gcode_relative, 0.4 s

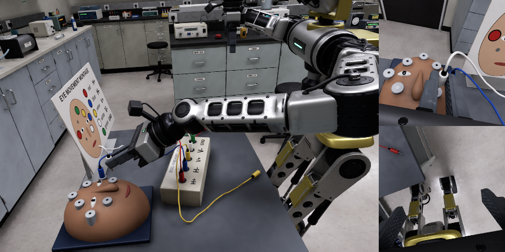R 316 -130 278, 0 0 -100, 0 -100 0, 110. L 624 404 143, 87 3 -50, 4 -100 0, 11. Base. Camera 407 880 487, 7 -88 -48, -100 -6 -5

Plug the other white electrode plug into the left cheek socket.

T2 G91 G1 X3.1 Y-1.6 Z-13.3 A0.0 B0.1 C-0.2 S0.0
